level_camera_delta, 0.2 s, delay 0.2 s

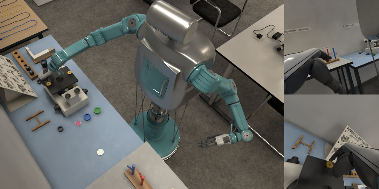R -510 1294 899, -1 100 0, -97 -1 -24, 14, tips 14 26 125, 15 66 126, 6 45 69. L 438 1320 552, -72 67 15, 63 55 54, 96, tips 15 12 123, 21 -106 124, 4 -106 125. Base. Camera 1471, 5 84 54, 100 -6 0

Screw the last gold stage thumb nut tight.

R500500500500500500496t485504499i514496499m500500499 B500500500
